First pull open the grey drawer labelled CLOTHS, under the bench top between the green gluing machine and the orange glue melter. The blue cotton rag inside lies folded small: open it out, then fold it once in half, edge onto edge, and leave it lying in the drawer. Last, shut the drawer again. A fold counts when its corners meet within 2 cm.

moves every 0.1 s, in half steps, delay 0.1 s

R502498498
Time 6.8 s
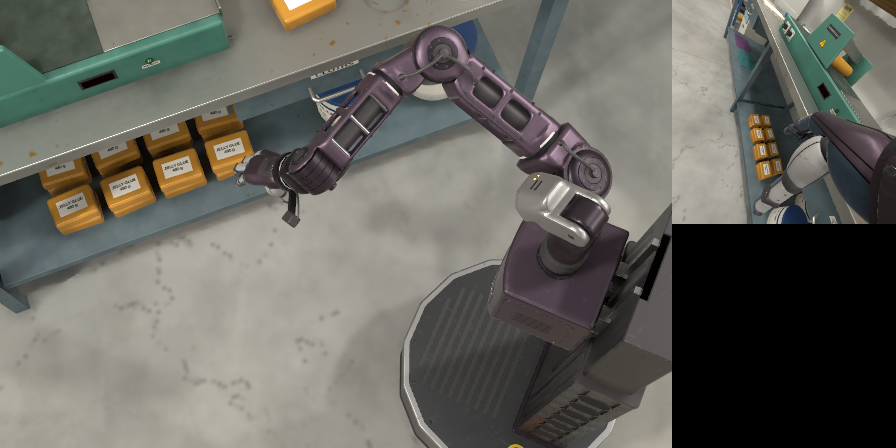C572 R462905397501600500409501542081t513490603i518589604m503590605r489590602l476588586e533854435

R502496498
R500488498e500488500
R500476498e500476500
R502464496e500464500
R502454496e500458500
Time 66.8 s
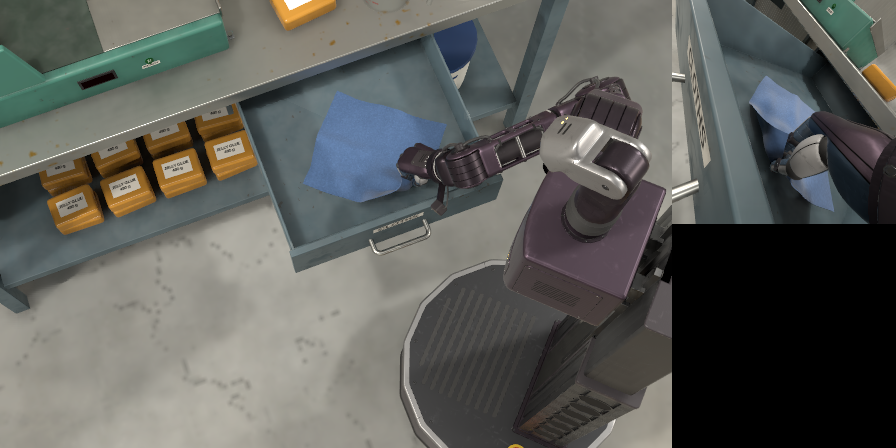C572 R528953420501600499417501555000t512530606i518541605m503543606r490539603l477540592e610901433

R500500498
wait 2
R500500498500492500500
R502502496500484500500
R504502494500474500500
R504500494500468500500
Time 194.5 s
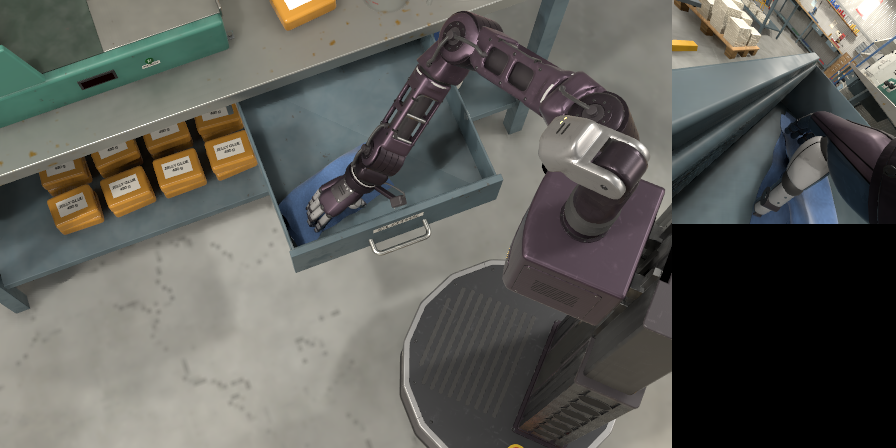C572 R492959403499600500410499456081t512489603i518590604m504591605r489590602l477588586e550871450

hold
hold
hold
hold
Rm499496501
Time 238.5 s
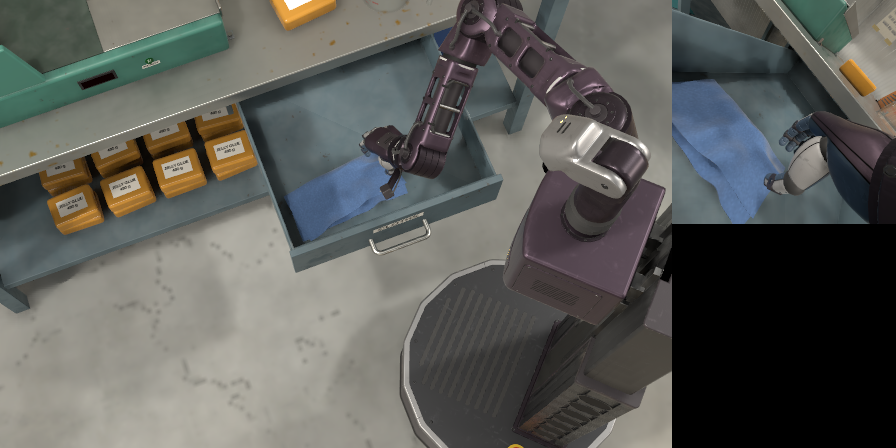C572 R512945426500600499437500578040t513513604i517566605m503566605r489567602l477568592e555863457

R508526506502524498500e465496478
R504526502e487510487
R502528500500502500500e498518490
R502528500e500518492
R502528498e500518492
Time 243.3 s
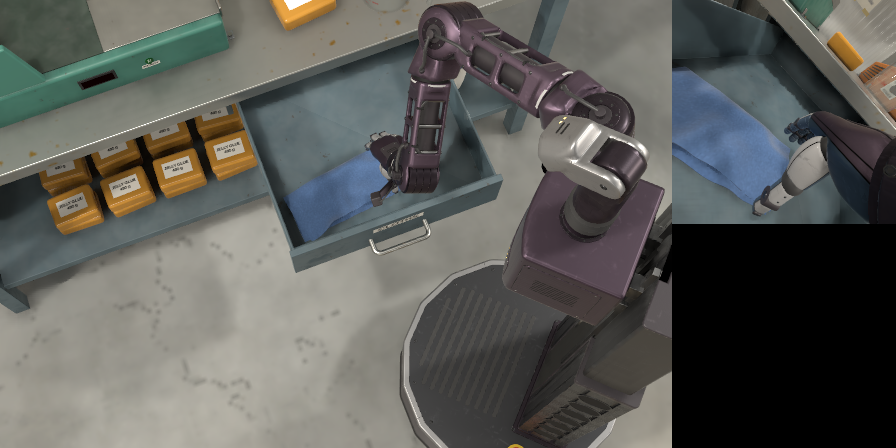C572 R514950425500600501455499589081t513489603i518589604m503585606r489589602l477587586e541858449

R490476493500462500500e525488525
R488478493500462500500e527490525
R486480493500462500500e529492525
R486480493498462500500e531490524
R486480493498462500500e533492524
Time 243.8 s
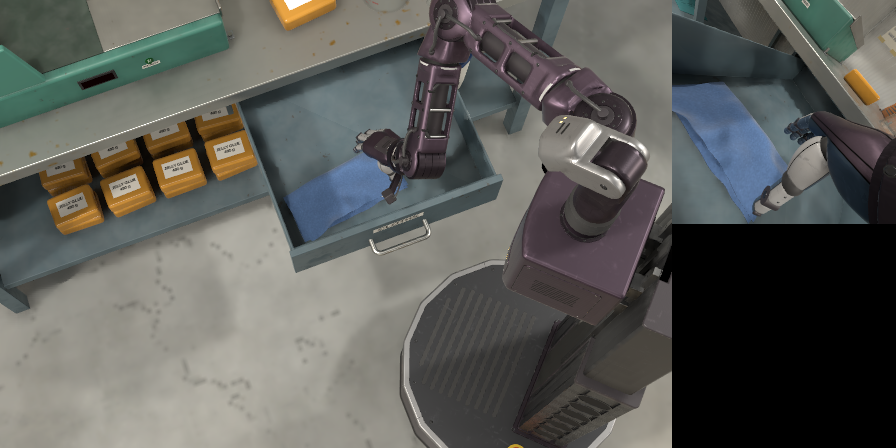C572 R511943424501600501427500569081t513489603i518589604m503589605r489589602l477587586e546854454

R488480493500462500500e531492522
R488480493500462500500e529490521
R488480493500462500500e531490520
R488482493500462500500e529490519
R488482491498462500500e529492517
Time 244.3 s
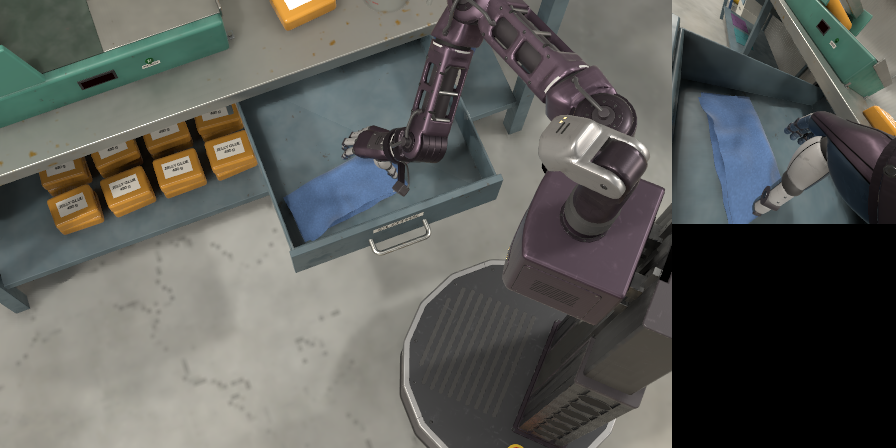C572 R508938422501600500410501544081t513489603i518589604m503589605r489589602l477587586e553852460

R488480491498462498500e527488517
R488480493500462498500e527492515
R488482493500464500500e525490515
R490484495500470500500e516492509
R494488496500480500500
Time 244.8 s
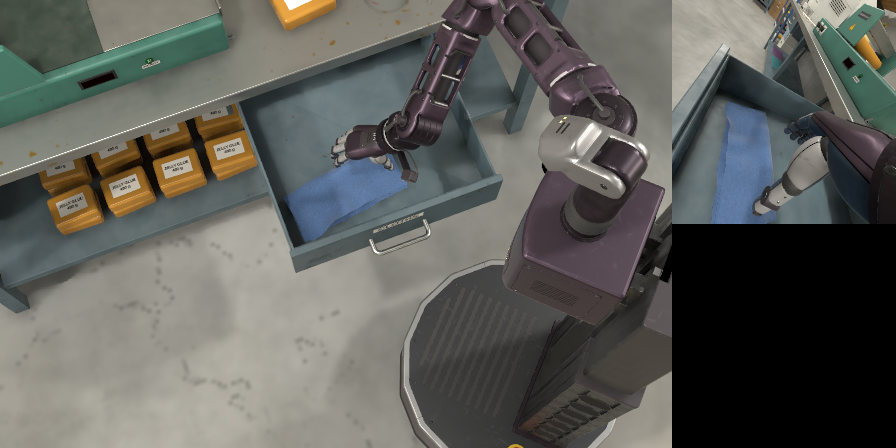C572 R504933420502600500400502509081t513489603i518589604m503589605r489589602l477587586e559850463

R496492496500490500500
hold
hold
hold
hold
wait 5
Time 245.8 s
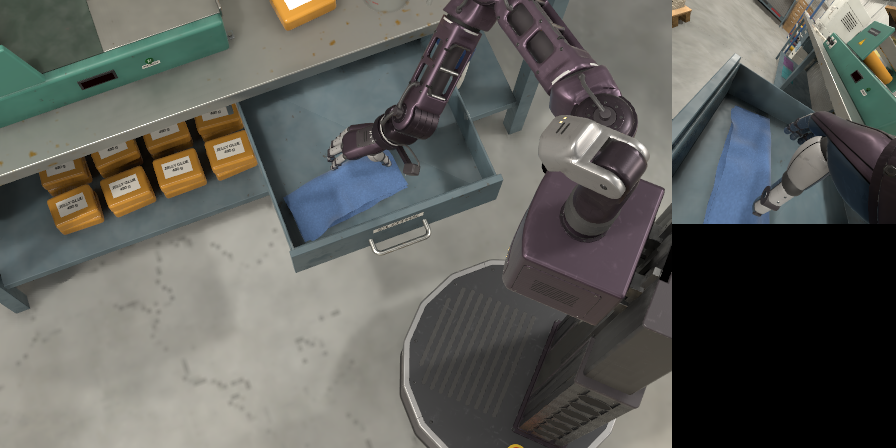C572 R503932420502600500400502500081t513489603i518589604m503589605r489589602l477587586e560848464

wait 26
R502500496500500502500t500502501i500498501m500499500r500499500l500499501
R506498492500504506500t500517502i500483502m500488500r500487500l500490505
R511494483503510514500
R517492477505518522500t500511500m500489499r500488500l500491504
R523490471505522528500i500491500m500488500r500488500l501489502
R524490467505524530500t500505499i500490500m500488500r500487500l500488501
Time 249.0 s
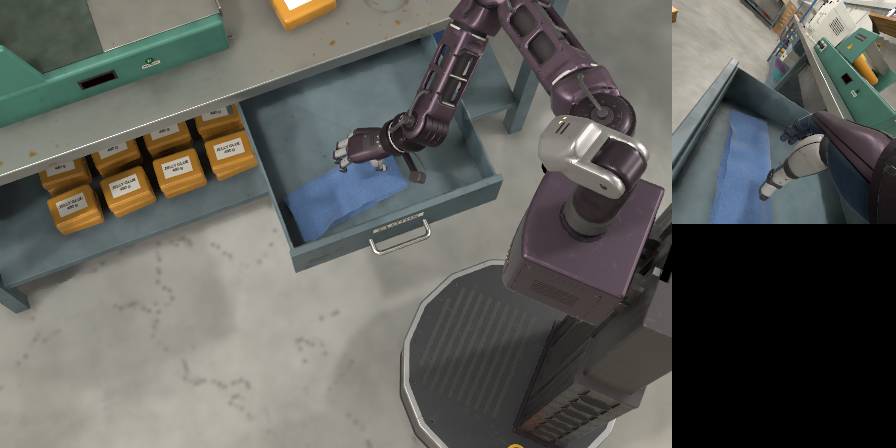C572 R505931418494600502400493506059t513504606i518573606m503578605r489577602l476578591e563853464

R524490467505524530500t500502498i500490499m500488500r500488500l500488500
R519492471503520524500t500509500i500488500m500488500r500488500l500490500
R513494473503516520500t500510500i500487500m500488500r500488500l500489500e511550483
R508496466499510516500t500511500i500488500m500488500r500488500l500489500e547580476
R511496473501510516500t500511500m500495500r500495500l500495500e596612463
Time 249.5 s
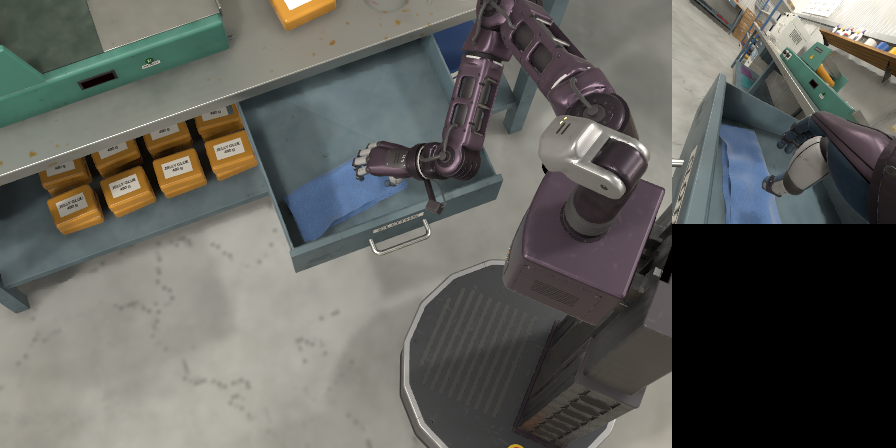C572 R509928412474596508406473522038t513510605i518560606m503562605r489560602l477562592e566867461

R517496477505514514500t500512500m500494500r500496500l500496500e623630442
R523496477507516514500t500503499i500498499m500499499e620624418
R522498467507516512500t501512497i499493498m500494499e601606403
R522500459507516514500t500503499i500499500m500499500e587590394
R529502434507522516500t501515496i499494498m500496499e581586360
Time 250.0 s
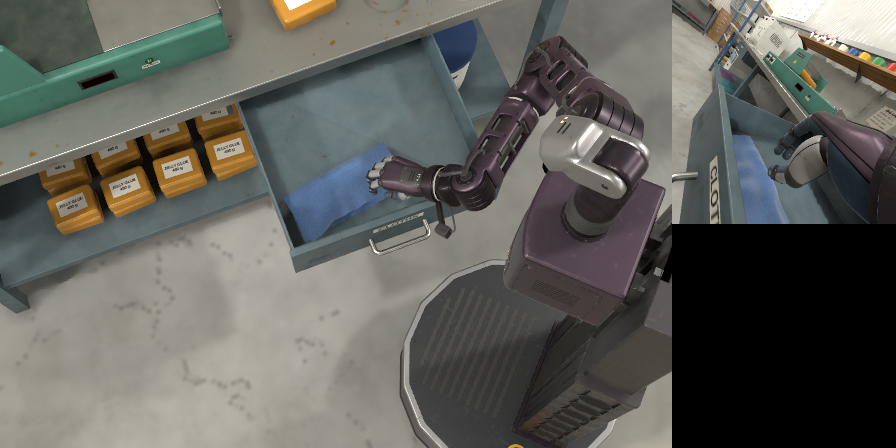C572 R513927404463592513414461533013t513525604i518548605m503552605r489551602l477552592e590895445

R536508410509528516500t502522491i499491496m500495498e579580326
R535526406511532517500t500498501i500502500m500499500e571560318
R528546415513532517500t500502500i500499500m500499500e556534333
R517566437513530517500t500491504i501505502m500503502e539514358
R510580457513528515500e522502375
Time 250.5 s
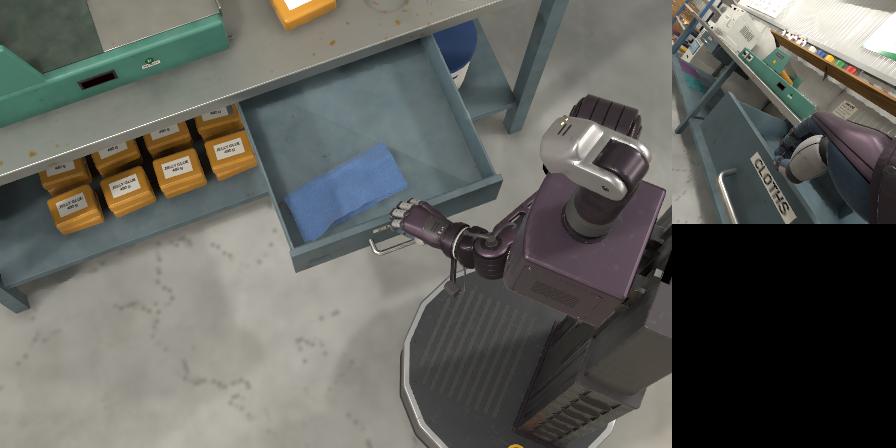C572 R521932386456585530430447548000t513534602i517546604m503548604r489551602l477552592e609912407

R505574474511522513500e507496404
R503556484506516510500m500501500e495498438
R502530492504510504500e491500472
Re494502492
R498502500500500500500
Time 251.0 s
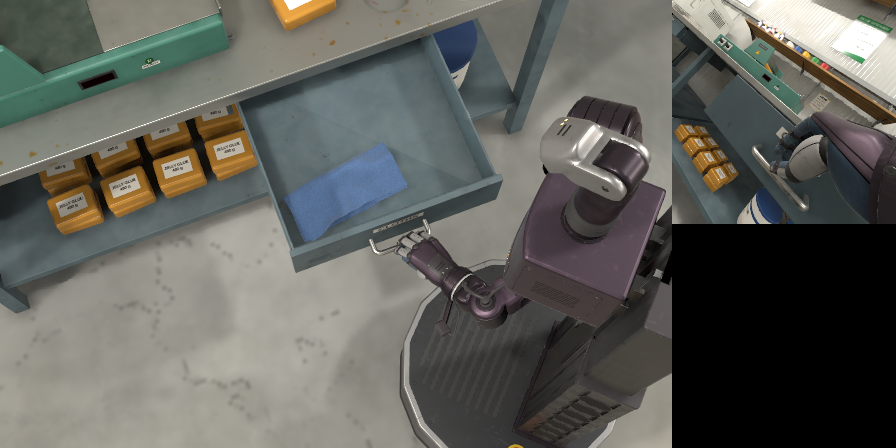C572 R523946380454578543445437555008t513529605i518550606m503550605r489551602l477552592e611912386

R498500500
hold
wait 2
R496502500
hold
hold
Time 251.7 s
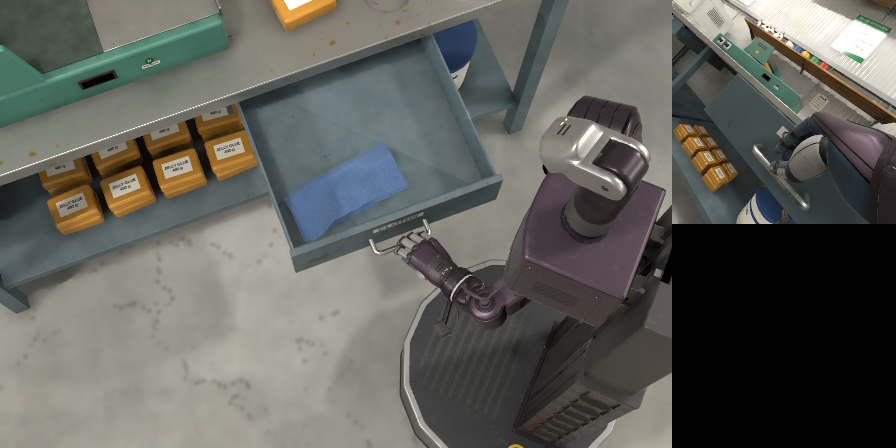C572 R523947380455578544445437555008t513529605i518550606m503550605r489551602l477552592e610912386

hold
R495502510
R489504525e504498502
R484506541e506498502
R481508553500502500500
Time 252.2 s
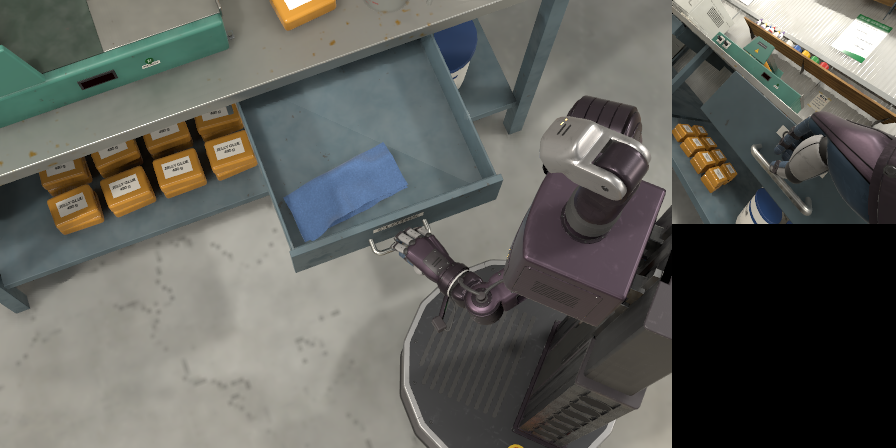C572 R521947384455578544445437555008t513529605i518550606m503550605r489551602l477552592e610912387

R472506572500508500500
R462502588500516500500
R461502598500520500500
R463504598500520500500r500503501
R465504596500518500500r500504501
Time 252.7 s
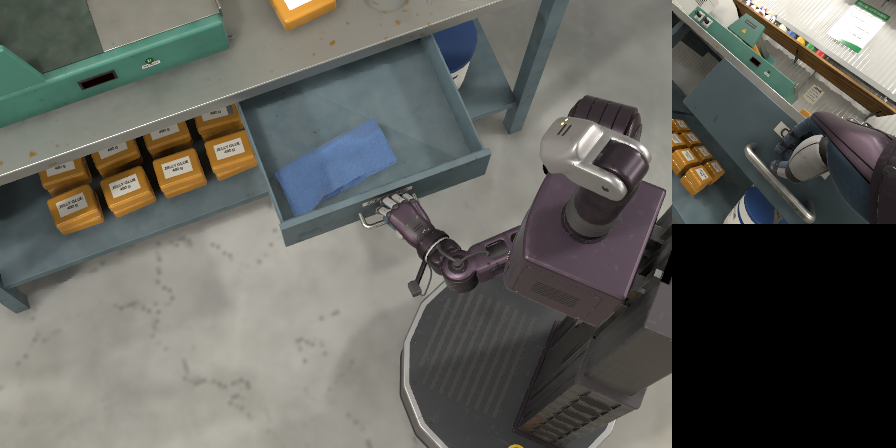C572 R515948401459578548450437559008t513529605i518550606m503550605r490548601l477552592e606913391

R467502596500518500500t499498500
R467502596500518498500
R465502596500520498500
R465502596500520500500m500502501r499503501
R465502594500520500500t499496501e444498543
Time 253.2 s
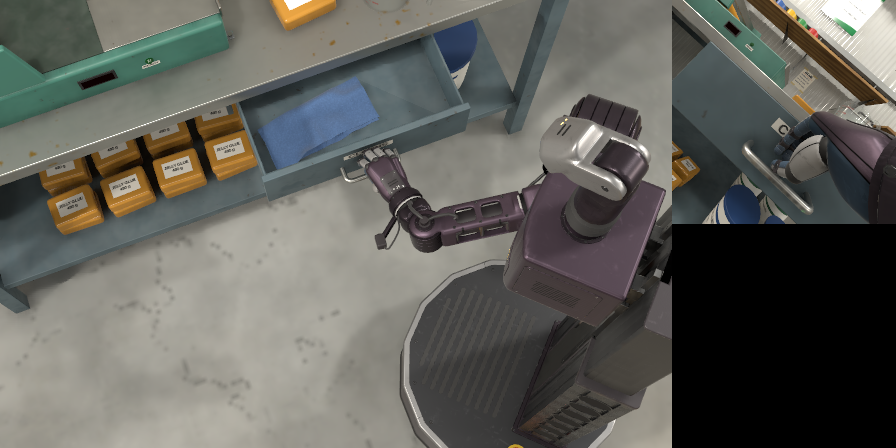C572 R506948424467578554460437567006t513531604i518550606m503549605r490551602l477552592e596914397

R463500594500518500500e442494547
R463498592500518500500t500495501e442490539
R466498584500516500500m500503501r500500501
R472498572500512500500r500499500
R479500553t501496501r500498499
